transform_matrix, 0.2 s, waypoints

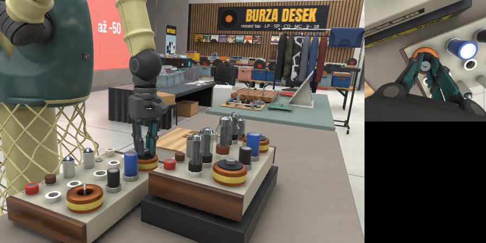R 642 -402 129, 0 0 -100, -72 -69 0, 21. Base. Camera 942 -1129 409, -25 94 -25, 96 27 4
matrix: 0.690 -0.723 0.003 0.642 -0.723 -0.690 -0.003 -0.402 0.004 -0.001 -1.000 0.129; gripper: 0.021
base: 0.000 0.000 0.000

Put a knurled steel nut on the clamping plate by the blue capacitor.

matrix: 0.276 -0.961 0.002 0.641 -0.961 -0.276 -0.003 -0.400 0.004 -0.001 -1.000 0.128; gripper: 0.000
